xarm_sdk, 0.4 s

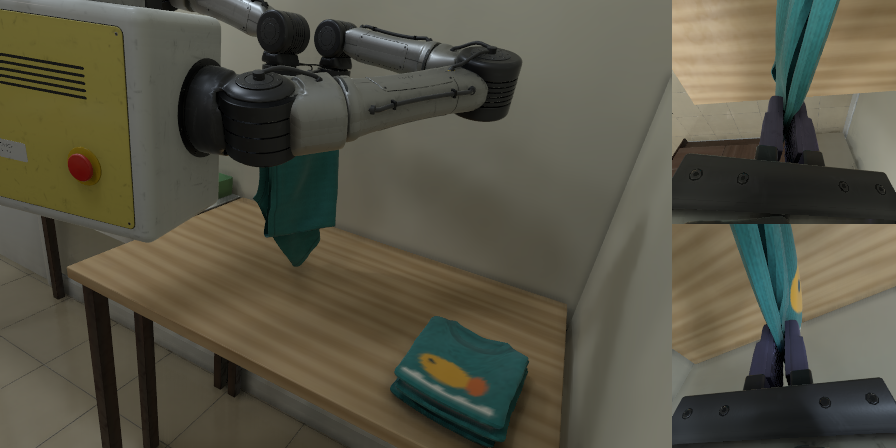R 424 -221 345, 1 0 -100, 47 88 1, 7. L 299 -153 346, 0 0 -100, -47 -88 0, 7. Base. Camera -511 -475 533, 90 20 -40, 27 -96 12
right.set_servo_cartesian([423.7, -220.9, 345.4, 179.7, 0.2, 151.9])
right.set_gripper_position(63)
left.set_servo_cartesian([298.5, -153.2, 346.0, -180.0, 0.1, -27.9])
left.set_gripper_position(64)
base.move(0.0, 0.0, 0.0)

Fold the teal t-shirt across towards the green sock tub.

right.set_servo_cartesian([412.9, -266.1, 347.7, 179.7, 0.2, 152.0])
right.set_gripper_position(58)
left.set_servo_cartesian([286.9, -198.8, 349.5, -180.0, 0.2, -27.8])
left.set_gripper_position(59)
